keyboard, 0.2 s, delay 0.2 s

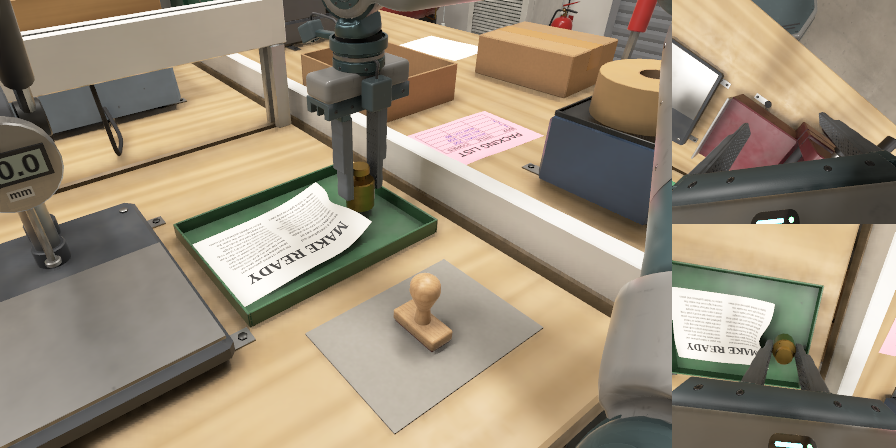R 22 358 613, 0 100 -1, 81 0 59, 40. L -464 165 39, 0 100 0, -17 0 -99, 128. Camera 409, -2 57 82, 100 3 0

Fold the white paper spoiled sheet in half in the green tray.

R> a6 r3 s5 x16
